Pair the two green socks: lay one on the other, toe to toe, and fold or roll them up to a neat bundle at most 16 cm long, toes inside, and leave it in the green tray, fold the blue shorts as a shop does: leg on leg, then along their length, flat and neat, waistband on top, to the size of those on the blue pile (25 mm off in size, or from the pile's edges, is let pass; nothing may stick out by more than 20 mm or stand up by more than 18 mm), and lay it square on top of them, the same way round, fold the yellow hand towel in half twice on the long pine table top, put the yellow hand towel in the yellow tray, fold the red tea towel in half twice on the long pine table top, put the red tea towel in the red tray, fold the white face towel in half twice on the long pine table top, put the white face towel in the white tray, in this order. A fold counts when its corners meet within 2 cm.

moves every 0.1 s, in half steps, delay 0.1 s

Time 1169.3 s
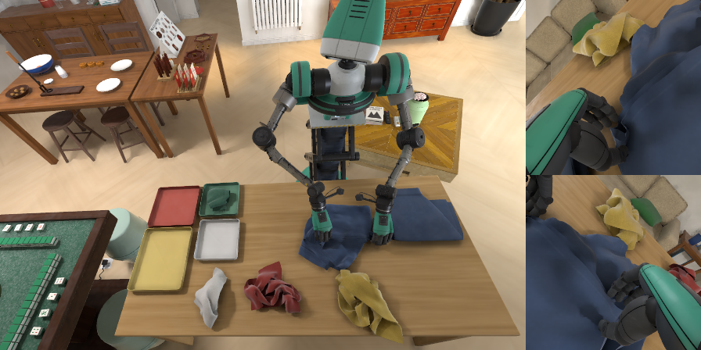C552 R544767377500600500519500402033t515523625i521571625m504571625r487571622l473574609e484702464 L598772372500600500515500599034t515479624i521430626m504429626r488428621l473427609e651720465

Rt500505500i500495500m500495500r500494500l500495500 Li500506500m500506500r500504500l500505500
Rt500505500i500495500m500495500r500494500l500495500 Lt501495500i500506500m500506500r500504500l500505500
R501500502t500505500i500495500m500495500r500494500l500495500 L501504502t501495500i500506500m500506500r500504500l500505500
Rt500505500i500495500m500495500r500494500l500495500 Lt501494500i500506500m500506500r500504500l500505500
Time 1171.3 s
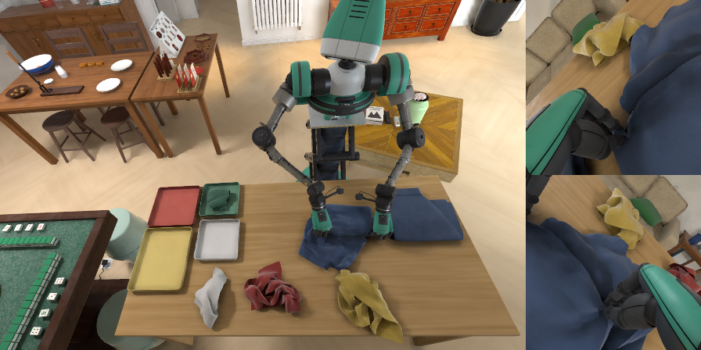C552 R544767377500600500519500402000t515540626i521553626m504551626r487547621l472549609e484702464 L597772372500600500515500599000t514463625i521451625m502454625r488453621l472451609e652720465

R500498500 L501500502
R501494502 L501496504
R500488504 L502488506500502500500i497522489e515494499
R498482507 L503476509
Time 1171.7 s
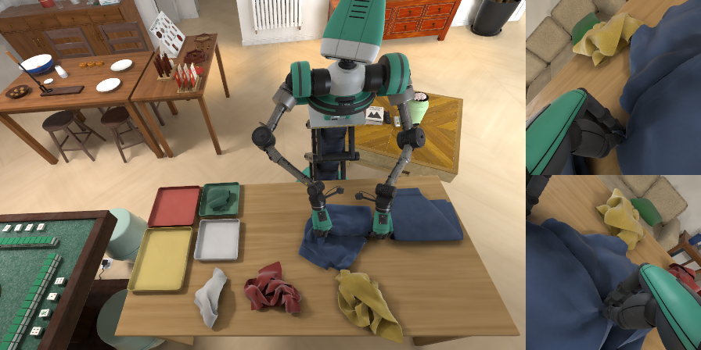C552 R544766377500600500519500402000t515540626i521553626m505551626r487547621l472549609e483702464 L598771373500600500515500599000t513460624i521450626m504458623r488453621l472451609e652720465

R499474509 L502466512
R500470513 L501462515500502500500
R500468513 L501460515
R500468511 L501460515500502500500
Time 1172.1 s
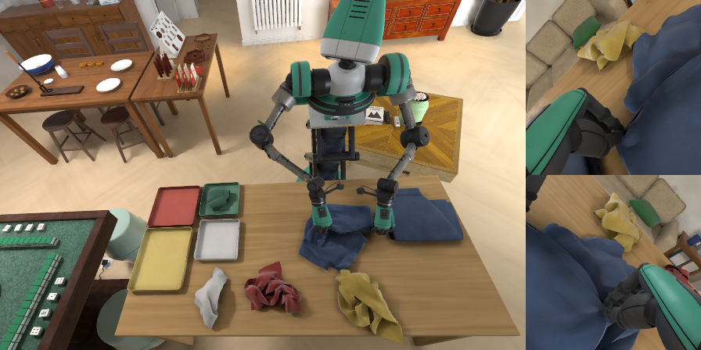C552 R544761380500600500519500402000t515540626i521553627m505551626r487547621l472549609e481701465 L598764376500600500517500599000t513459624i522449626m504458623r488453621l472451609e656719466

R500470511 L502460512
R500472513 L502462512502502499500
R500476513 L500466513
R501478508 L500472511500502500500
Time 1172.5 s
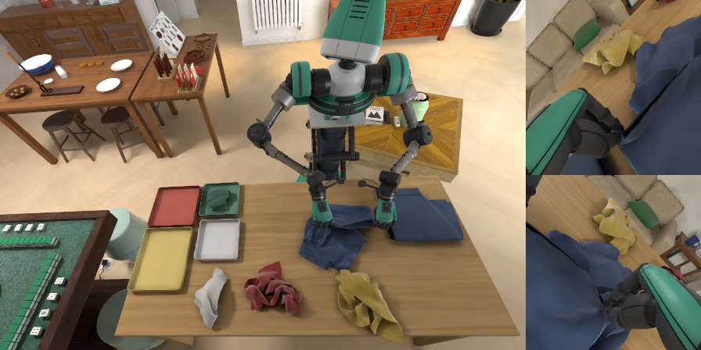C552 R544755382500600500519500402000t515540626i521553627m505551626r487547621l472549609e479699466 L598756378500600500518500598000t513459624i522449626m504458623r488453621l472451609e659718466

R500484506 L500480506
R499490503 L501488504
hold
R500498500
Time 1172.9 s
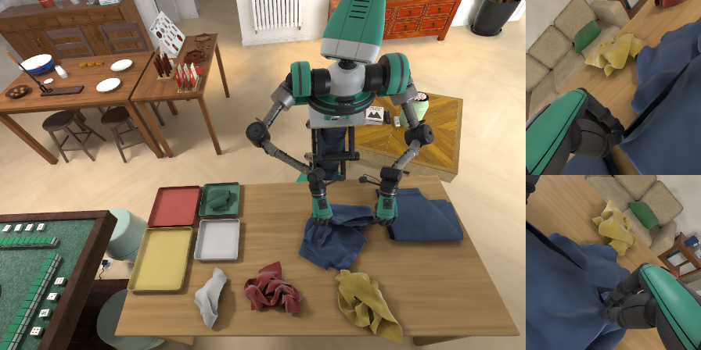C552 R544752383500600500519500402000t515540626i521553627m505551626r487547621l472549609e477698466 L599752380500600500518500598000t513459624i522449626m504458623r488453621l472451609e660717466

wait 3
R500498500 L501496504
R499498498 L501490508
R496496495497500499500 L503484514
R495492493496500500500 L505478519
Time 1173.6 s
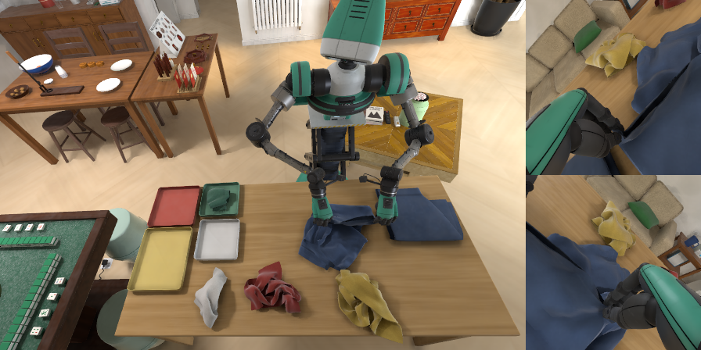C552 R544752383500600500519500402000t515540626i521553627m505551626r487547621l472549609e477698466 L599751380500600500519501598000t513459624i522449626m504458623r488453621l472451609e661717466

R495492493496500500500 L508474527
R495492491496500500500 L509470531
R492492490493500498500 L508470533
R491494488493500498500 L509470535
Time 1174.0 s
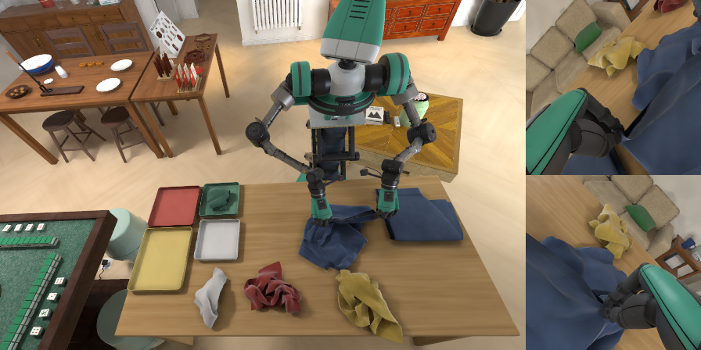C552 R543751381501600497520497402000t515540626i521553627m505551626r487547621l472549609e477697467 L600746385500600499519501598000t513458624i522449626m504458623r488453621l472451609e664717468

R491496488494500500500 L510474537502500499500
R489498489494502500500 L510476537
R488500490494502500500 L512478538
R485502489494502500500 L513478540e526492514
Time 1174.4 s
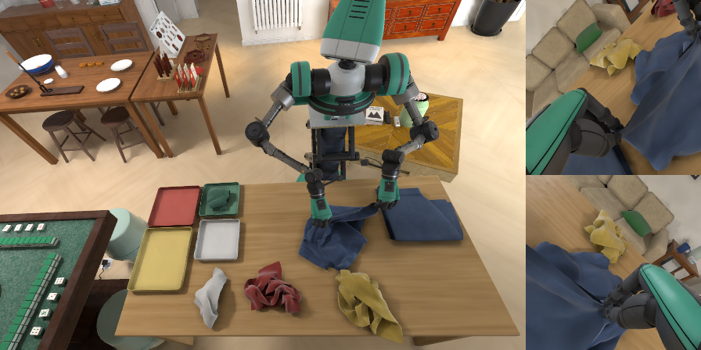C552 R543749379502600492520492402000t515540626i521553627m505551626r487547621l472549609e476697467 L600741393499600500519501598000t513458624i522449626m504458623r488453621l472451609e668717470

R483504489494502502500 L514480542
R481506488494502502500 L516480543
R478506487493502503500 L514482544
R475504486 L514484544
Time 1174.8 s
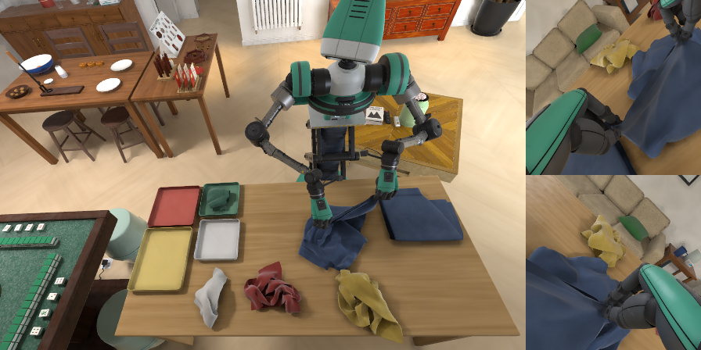C552 R543749377504599488520487403000t516540626i521554627m505552626r487547621l472549609e476698468 L601737402499600499519501598000t516452622i524441628m504459622r488453621l472451609e672716473

R474506486495504504500 L515488541
R479504489494502502500 L513490536t501477486
R475506490495504504500t502539480 L514492525
R475506490 L511494517t500477486
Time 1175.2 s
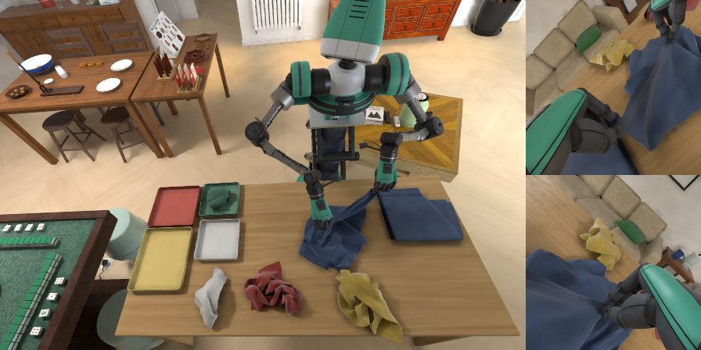C552 R543749376505599484520484403000t518540626i521553626m505550625r487547621l472549609e476698468 L602734410499600499519501598000t520450621i524436629m505462621r488453621l472451609e675716476

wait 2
L512498504
R475506490
hold
R474504495
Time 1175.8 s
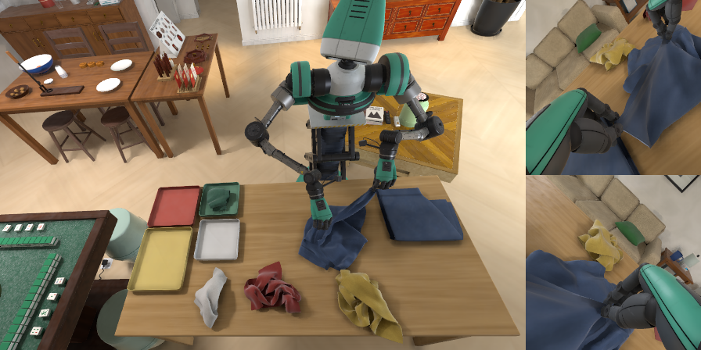C552 R543749376506598484520483404000t519540626i521553627m505549625r487547621l472549609e476699469 L602734412499600500519500598000t521448621i524435629m505462620r488453621l472451609e675717477

R477504500 L511498502
R478500510502504506500e487490505 L511500502
R481498522505504507500e486486507 L510502503
R485492533507504506500 L507502502
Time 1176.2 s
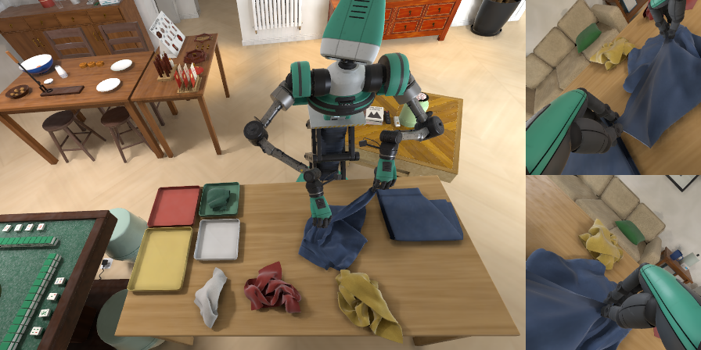C552 R543748378505599485520484403000t519540626i521554627m505549625r487547621l472549609e475698469 L602734412499600500519500598000t521449621i524435629m505462620r488453621l472451609e675717477

R490488542507504506500 L506502500
R496490546508502505500 L504504500
R501488549508502505500 L502504499
R504486552508502504500 L502504499
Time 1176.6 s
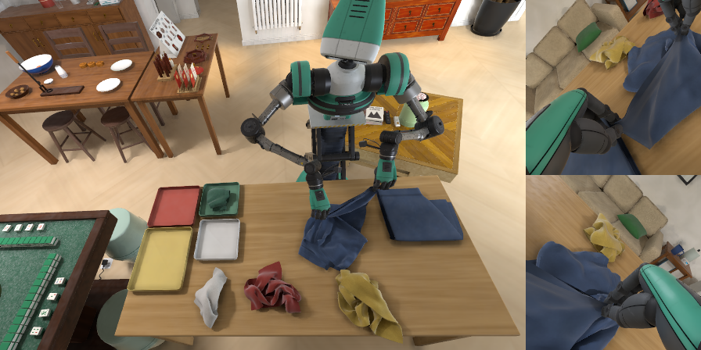C552 R542745388501599489519489402000t518541626i521554627m505549625r487547621l472549609e472696472 L602735412500600500519500598000t520450621i523438629m505462620r488453621l472451609e676717477

R506486551508500504500 L500504500
R506484551510500503500 L498504501t501476486
R508484550510500503500 L496504500499500498500
R508486544508500504500 L497504499
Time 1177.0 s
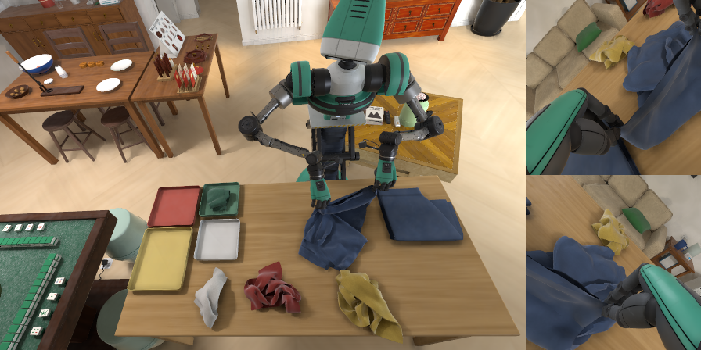C552 R543742399499600495518495402000t518541625i521554627m505549625r487547621l472549609e469694474 L602736412500600500519500598000t516451621i523442628m505462621r488453621l472451609e676717478

R507490536507500502500 L500504500
R503492525 L500502500
R501496515503500501500
R500498506 L500500500
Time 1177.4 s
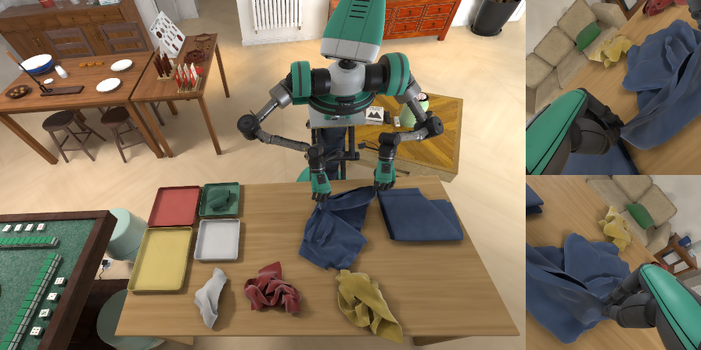C552 R544740406498600498518499402000t518541625i521554627m505549625r487547621l472549609e468694476 L602737412501600500519500598000t516451621i523442628m505462621r488453621l472451609e675717478

hold
L500500500
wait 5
R500500506 L501500502
R500502513 L500502506
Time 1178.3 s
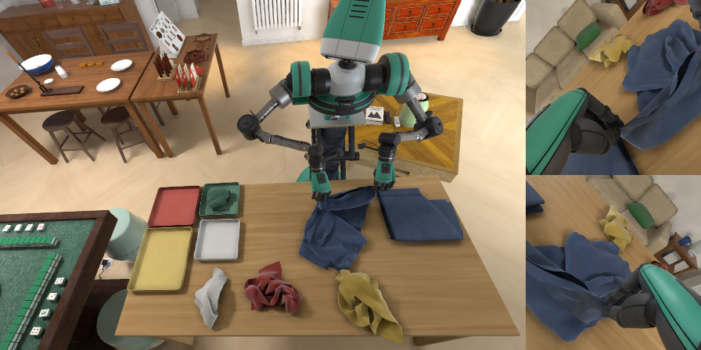C552 R544740406497600499519499402000t518541625i521554627m505549625r487547621l472549609e467693476 L602737412501600500519500598000t516451621i523442628m505462621r488453621l472451609e675717478

R502504523502500499500e492494507 L500504513
R501508532e489494511 L499506520
R502510540501500497500 L499508526
R502514546501500497500 L500512528
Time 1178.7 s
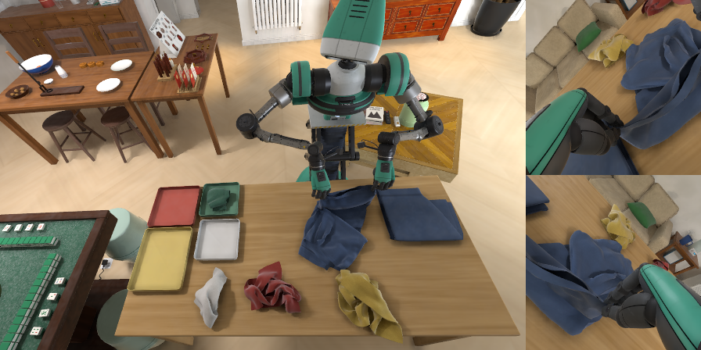C552 R545741410498600499519500402000t518541625i521554627m505549625r487547621l472549609e466693477 L602738414501600500519500598000t516451621i523442628m505462621r488453621l472451609e676717479

R505514547501500497500 L500514530501500502500
R504516545 L501518532
R503518544 L501520532
R503520542502500499500 L499520532
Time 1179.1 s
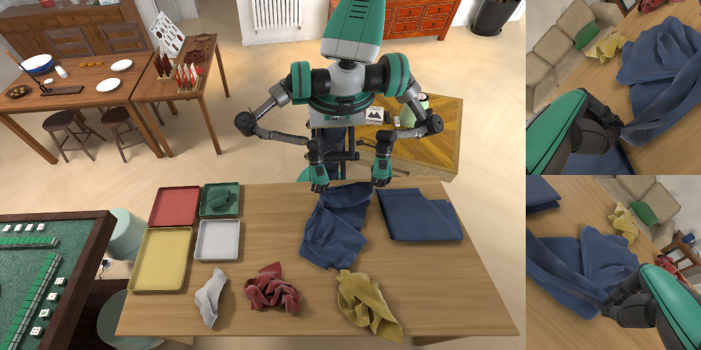C552 R546745420500600500519500402000t518541625i521554627m505549625r487547621l472549609e463693482 L602741420500600500518500598000t516451621i523442628m505462621r488453621l472451609e678719483

R502522540 L499524532
R502522540 L500526534
R501524538 L501530536
R501528538 L499534537
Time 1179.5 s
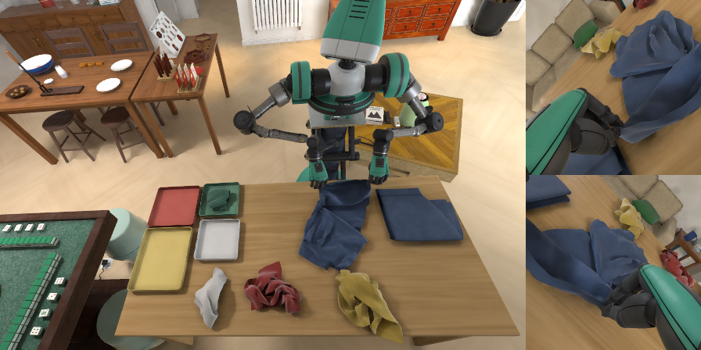C552 R546749429500600501519501402000t518541625i521554627m505549625r487547621l472549609e462694485 L602746427500600500518500598000t516451621i523442628m505462621r488453621l472451609e681719489

R501530536 L501538536
R502530533 L501540536
R501530532 L501538536
R500530530 L500536534e513494523
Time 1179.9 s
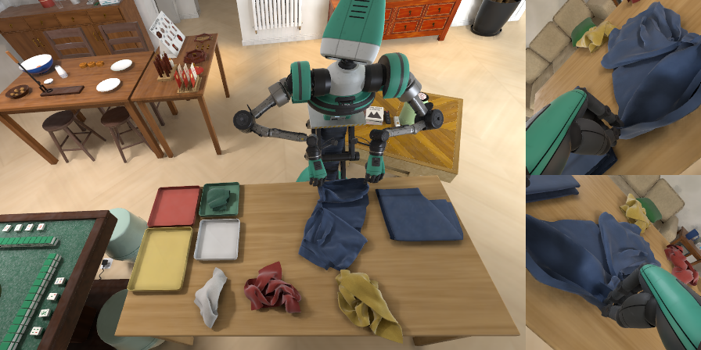C552 R546755436500600501519501402000t518541625i521554627m505549625r487547621l472549609e461696489 L602754435500600500518500598000t516451621i523442628m505462621r488453621l472451609e683720495

R500528530 L500534530e511494519
R502526527 L502532527e510498520
R503524525 L501530525
R502522523 L498526524
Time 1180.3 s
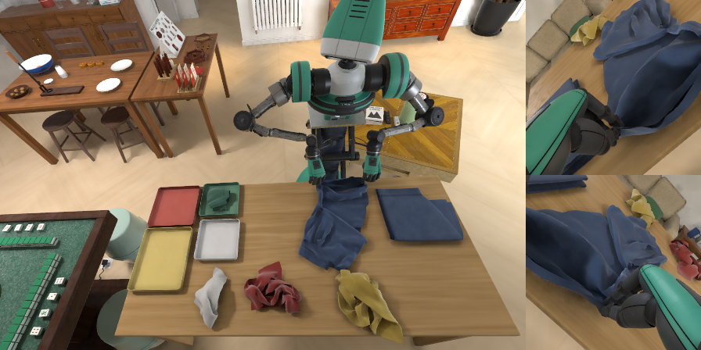C552 R547761443500600501519501402000t518541625i521554627m505549625r487547621l472549609e461698492 L602761441500600500518500598000t516451621i523442628m505462621r488453621l472451609e686719500

R502520523 L500524522
R501520521 L501522519
R502518516e501502502 L500518517
R500514513 L500514513
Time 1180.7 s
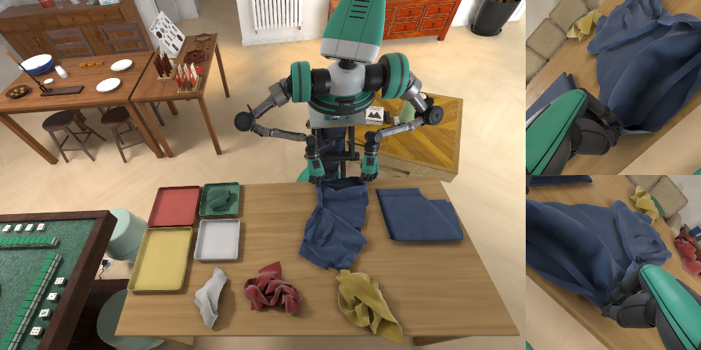C552 R547766447500600501519501402000t518541625i521554627m505549624r487547621l472549609e461700494 L602767446500600500519500598000t516451621i523442628m505462621r488453621l472451609e686719503

R501508508 L501510508
R500506506 L500506506
L499502503
hold
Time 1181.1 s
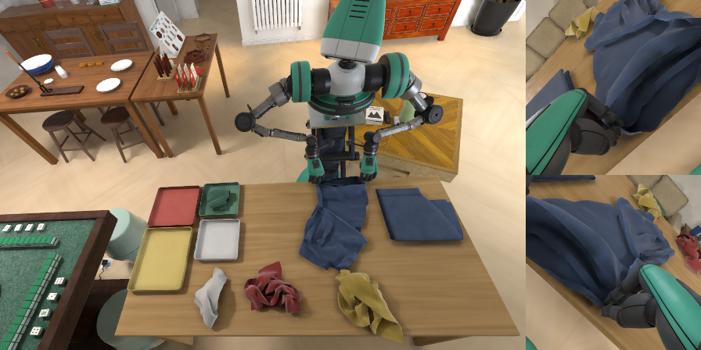C552 R547768449500600501519501402000t518541625i521554627m505549624r487547621l472549609e461700494 L602769448500600500518500598000t516451621i523442628m505462621r488453621l472451609e687719505

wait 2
R500500500 L501500502
R501502502
R500504506 L500502506
R501504508 L499502509
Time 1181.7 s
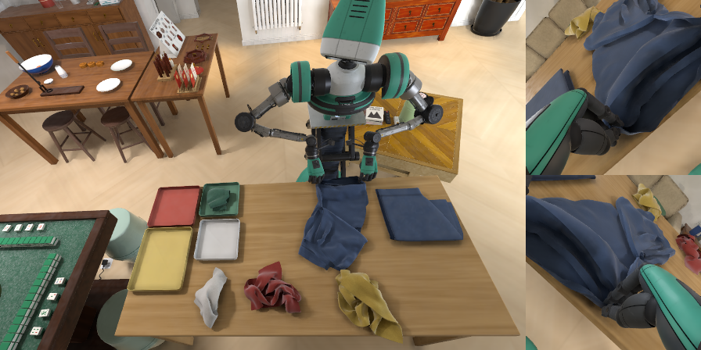C552 R547769449500600501519501402000t518541625i521554627m505549624r487547621l472549609e461700494 L602769448500600500518500598000t516451621i523442628m505462621r488453621l472451609e687719505

R499504509 L499502509
R499504509 L501502508
R500504506 L500502506
R501502504 L500502504
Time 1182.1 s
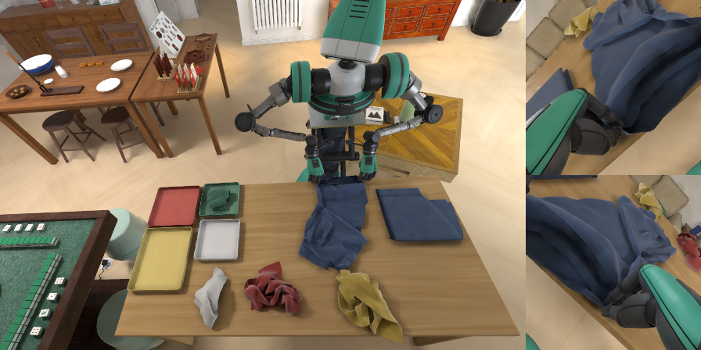C552 R547770451500600501519501402000t518541625i521554627m505549624r487547621l472549609e461701495 L602770450500600500518500598000t516451621i523442628m505462621r488453621l472451609e687719506

hold
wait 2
Rt502537480i498476489 Lt504477487i495530487
Rt500525488i499486494m499500498r500506501l498506501 Lt502488493i497520492m499493502r499493501l498494501
Rt498499497i500505499m499513500r499514501l498515502 Lt500512501i498500497m498477505r499485501l498485501
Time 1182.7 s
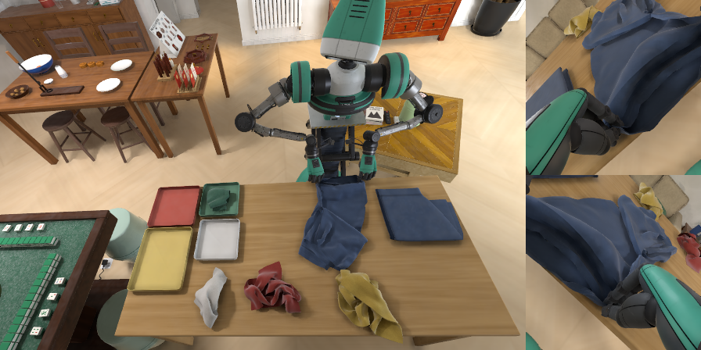C552 R547770452500600501519501402000t518541625i521554627m505549624r487547621l472549609e461701495 L602770451500600500518500598000t516451621i523442628m505462621r488453621l472451609e687719506

Rt497480499i500517500m499525502r499523502l499523501 Lt499528503i498486498m497466506r499478500l499478501
Rt497476499i500519498m500522501r500522500l502522499 Lt499533504i496482498m499468506r500483500l502479499
Rt498477500i500517498m500517500r501515499 Lt499529503i497482498m501485501r501491499l502486499
Rt499490500i500507499m500506500 Lt500511500i499493499m501493499r501492500l502493499
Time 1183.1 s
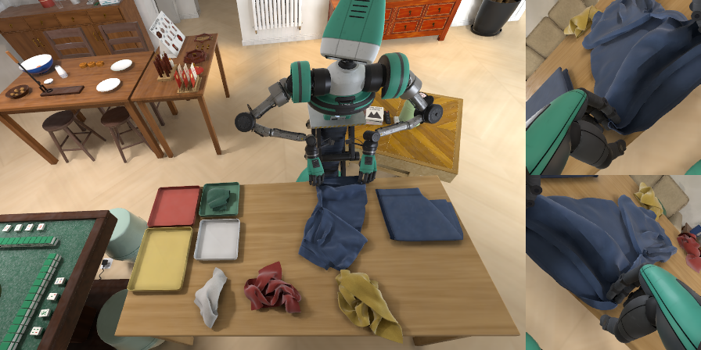C552 R547770452500600501519501402032t515524624i521571626m504572625r487571622l472573610e461701495 L602770451500600500518500598032t515476624i522429626m503430626r487431622l471428610e687719506

Rt500498500m500501500 Lt500501500i500499500
Lm500496500
Rm500499500 Lm501497501l500499500
hold
hold
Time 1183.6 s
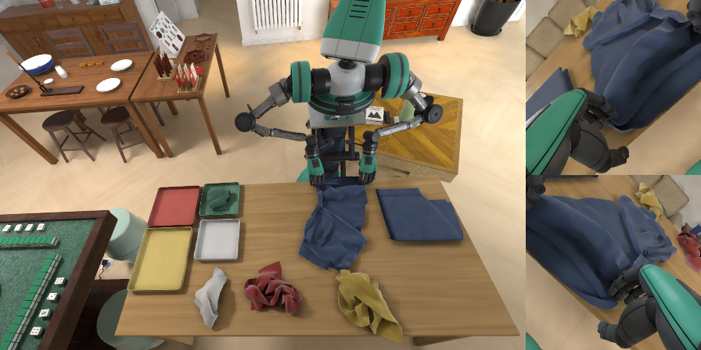C552 R547770452500600501519501402041t515519624i521575625m504574625r487575621l473577609e461701495 L602770451500600500518500598041t515481624i521425625m504426625r488425622l473423609e687719506

R500496500 L500496500
R500490500 L500492500
R500482500 L500482500m500500499
R500476500 L500474500i499501500m499500499
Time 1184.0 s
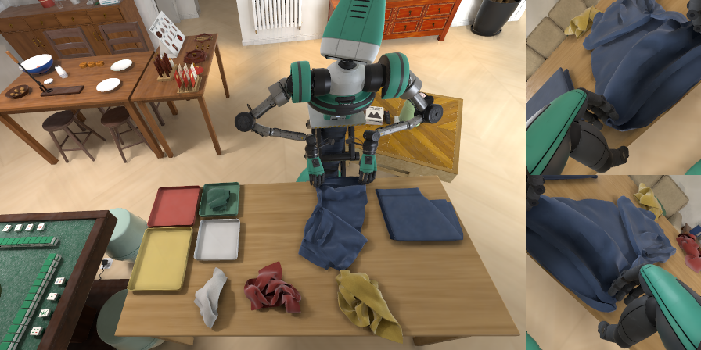C552 R547769452500600501519501402041t515519624i521575625m504574625r487575621l473577609e461701495 L602769451500600500518500598041t515481624i521425625m504425626r488425622l472423609e687719506

R501472497 L501468497
R501480497 L501468497
L499478498
hold
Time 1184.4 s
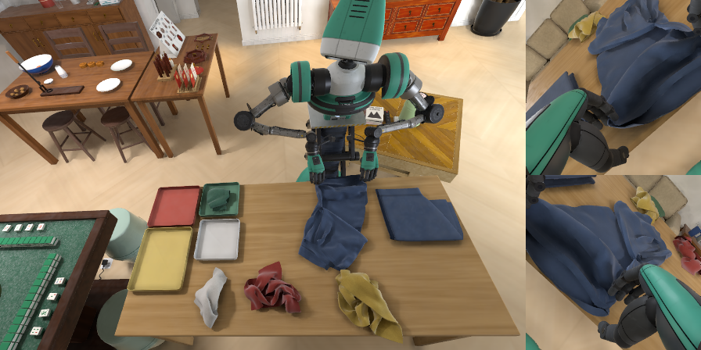C552 R547764451500600501519501402041t515519624i521575625m504574625r487575621l473577609e460699495 L602763450500600500518500598041t515481624i520426625m503426625r488425622l472423609e687719505

Lm500500501
Li500501500
Lm501500501
Li501501500
hold
R499498498 L500498500
R498496494 L499496498
R498492488 L500492494
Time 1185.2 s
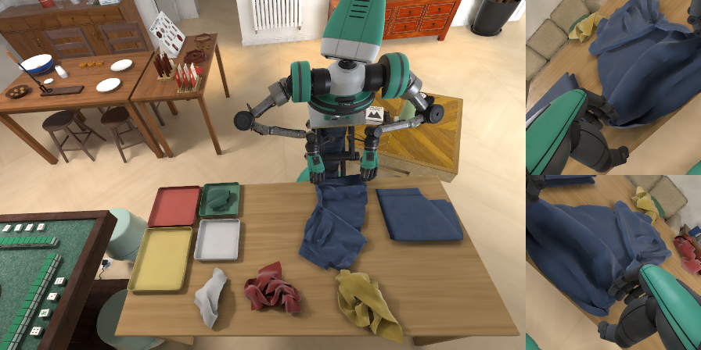C552 R547764451500600501519501402041t515519624i521575625m504574625r487575621l473577609e460699495 L602762450500600500518500598040t515481624i521426625m504426626r488425622l472423609e687719505

R496490484498498501500 L498490490498502501500
R498484477 L497486482
R498480471 L498482473496500501500
R501476463499500498500 L497478465i499500500m500500499
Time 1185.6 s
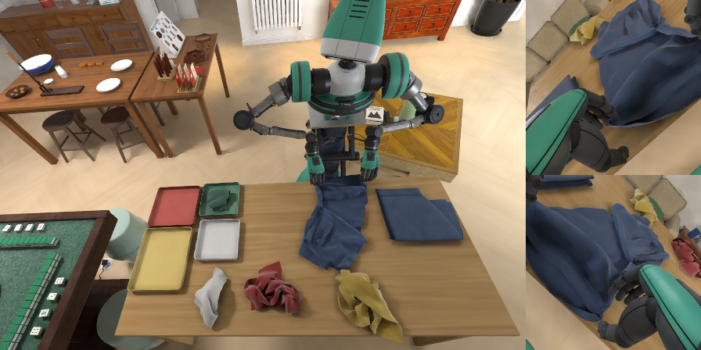C552 R547762448500600500519500402041t515519624i521575625m504574625r487575621l473577609e460698494 L602760448500600499519501598040t515481624i522426625m504426626r488425622l472423609e687719504

R504476460 L498476460496500500500
R509472456 L500472449496500500500m499499499
R514468452498502501500e515500465 L502470437494502502500e495496463
R518464446496506500500 L502466427493504503500
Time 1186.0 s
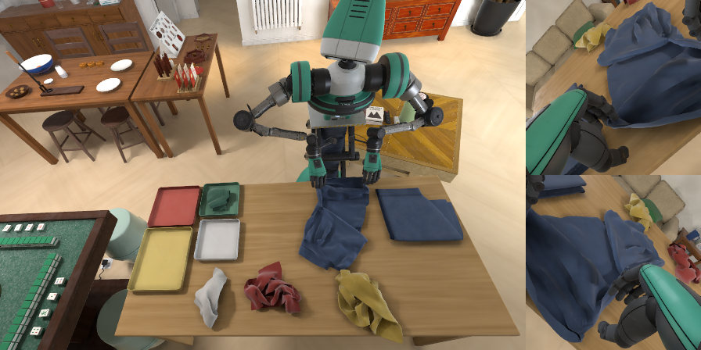C552 R547757439500600500519500402041t515519624i521575625m504574625r487575621l473577609e461697490 L602755439500600496519504598040t515481624i521426625m504426625r488425622l472423609e685720499

R523462442496510500500 L506462412492506501500i500499501m500500501
R527462441496510500500 L507462405492506501500
R528464438496510500500 L509464403491506503500
R526472437496510500500 L510472402491508503500
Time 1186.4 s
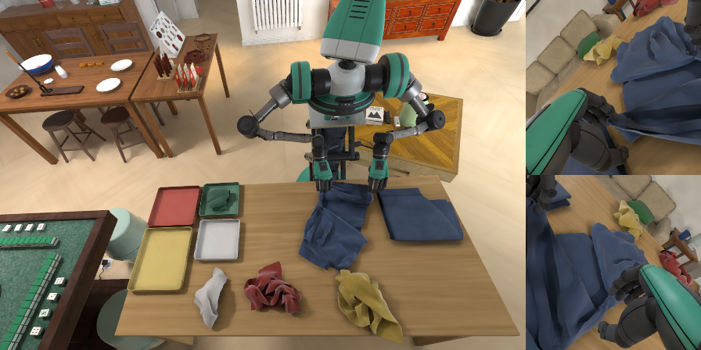C552 R552749427500600497514497401041t515519624i521575625m504574625r487575621l473577609e467699481 L602748421498600491523509597041t515481624i521425626m503425625r488425622l472423609e683718490

R524482440496510500500 L511482404493508503500i500500499
R524490440496508500500e537506461 L512490406494508500500i500501499
R523496440496506500500 L511494408494508502500
R522498438496506500500 L512498412494510502500e485486465
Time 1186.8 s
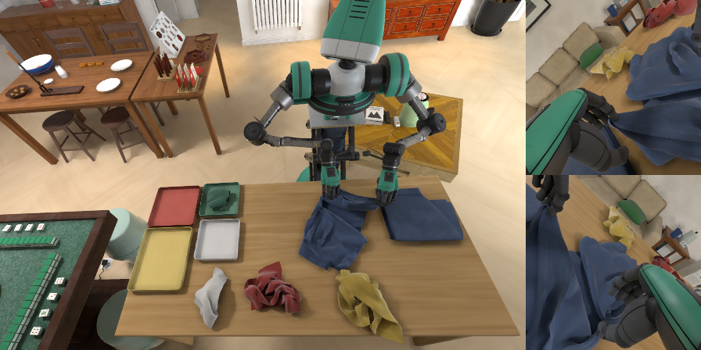C552 R558745414500600494507494400041t515519624i521575625m504574625r487575621l473577609e475701472 L604743400496599487528514595041t515481624i521425626m504426626r488425622l472423609e679716481

R522500438497506499500 L511502415493510503500e485486465
R521502441498506501500 L513506416494510502500
R521504441498504501500 L513510416494512502500
R521502441496504500500 L513508414494512502500
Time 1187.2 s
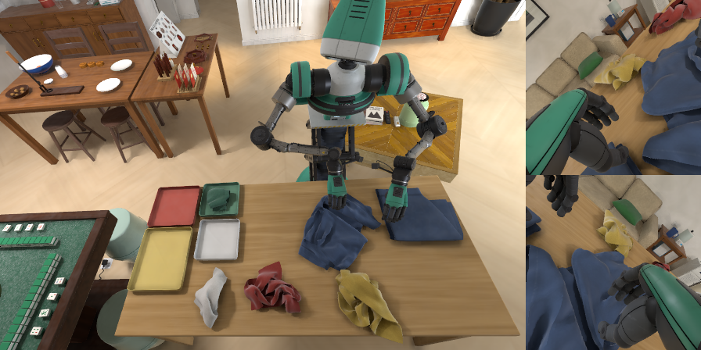C552 R562745401500600493503493400041t515519624i521575625m504574625r487575621l473577609e483703465 L606744381493599484535517592041t515481624i521426625m504426626r488425622l472423609e675714473

R519504442496504500500 L512508417496512501500
R518506446497504499500 L511510426496512501500
R517506453 L510512436496512500500
R511506466498502501500e522494485 L510512453496508500500
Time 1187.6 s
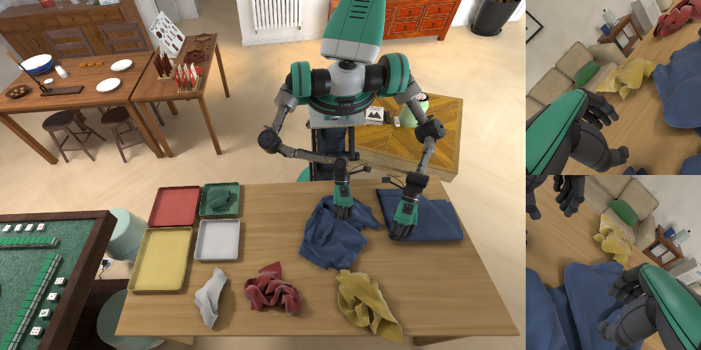C552 R566746388500600492500492400041t515519624i521575625m504574625r487575621l473577609e491704459 L609745364491598483543520588041t515481624i521426625m504426626r488425622l472423609e669710465

R507504478 L506508470498506501500
R505500490 L503506486
hold
hold
